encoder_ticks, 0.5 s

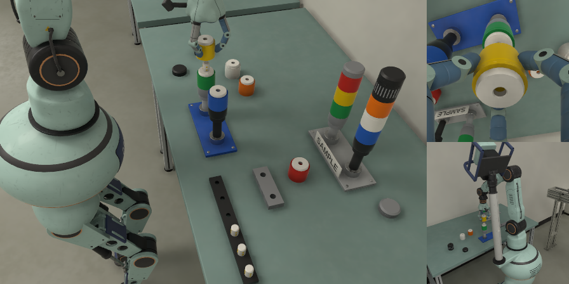R joints -11 -3 125 -2 51 -33, 329 64 237, 0 0 -100, 70 71 0, 41, tips 0 -27 146, 26 15 146, -24 15 146. Torso joints 282. Base. Camera 132 -787 804, 17 66 -73, 97 -24 1
1924,2017,3468,2029,2626,1668,41,0,-27,146,26,15,146,-24,15,146,282,0,0,2048

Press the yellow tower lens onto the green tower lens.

1925,2043,3483,2025,2585,1670,27,0,5,128,-13,-7,119,13,-7,119,282,0,0,2048
